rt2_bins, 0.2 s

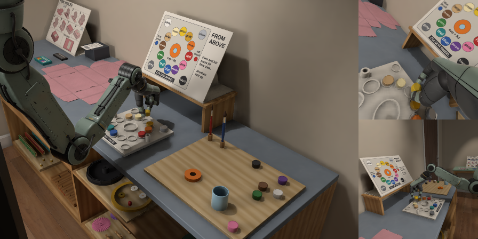R 338 529 73, 2 3 -100, 40 92 4, 12, tips 20 35 148, 21 79 150, 8 54 76, -13 51 67. Base. Camera 554 -799 831, -5 86 -51, 100 7 2

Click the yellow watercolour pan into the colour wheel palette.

0 128 129 127 128 128 128 255 128 128 128 128 128 128 128 128 128 128 128 128 128 128 128
